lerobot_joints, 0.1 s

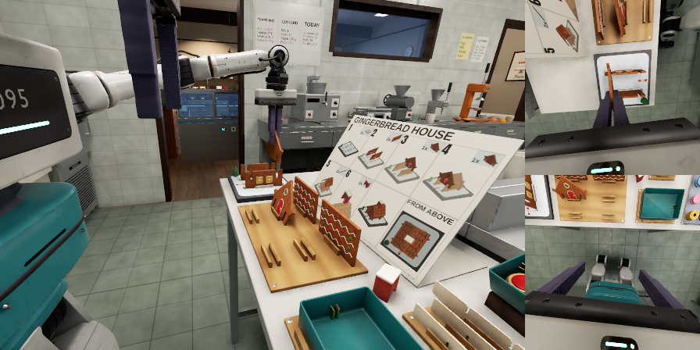R joints 122 5 -73 90 -56 107 -85, 303 36 1173, 0 0 -100, 0 -100 0, 128. L joints 111 49 -105 51 -80 99 -78, 551 476 1030, 0 0 -100, -98 -18 0, 6. Torso joints 338. Camera 382 -320 1193, 15 93 -33, 99 -16 2
{"right_j1.pos": 122.5, "right_j2.pos": 5.0, "right_j3.pos": -73.4, "right_j4.pos": 89.6, "right_j5.pos": -56.2, "right_j6.pos": 106.8, "right_j7.pos": -85.4, "right_grip.pos": 100, "left_j1.pos": 111.1, "left_j2.pos": 48.8, "left_j3.pos": -105.2, "left_j4.pos": 50.9, "left_j5.pos": -79.8, "left_j6.pos": 99.4, "left_j7.pos": -78.5, "left_grip.pos": 5, "t1.pos": 338.1}

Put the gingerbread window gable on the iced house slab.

{"right_j1.pos": 122.5, "right_j2.pos": 5.0, "right_j3.pos": -73.4, "right_j4.pos": 89.6, "right_j5.pos": -56.2, "right_j6.pos": 106.8, "right_j7.pos": -85.4, "right_grip.pos": 100, "left_j1.pos": 110.4, "left_j2.pos": 49.1, "left_j3.pos": -105.2, "left_j4.pos": 50.7, "left_j5.pos": -80.1, "left_j6.pos": 98.7, "left_j7.pos": -82.1, "left_grip.pos": 4, "t1.pos": 338.1}
